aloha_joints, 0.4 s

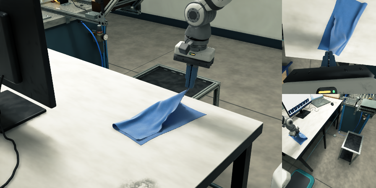R joints -3 15 121 3 39 -105, 507 31 109, 10 4 -99, 96 28 10, 2. Torso joints 503. Camera -68 900 616, 59 -66 -46, -76 -65 -3
[-0.053, 0.265, 2.104, 0.050, 0.675, -1.838, 0.02, 0.503]

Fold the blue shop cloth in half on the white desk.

[-0.029, 0.267, 2.258, 0.065, 0.458, -1.784, 0.02, 0.503]
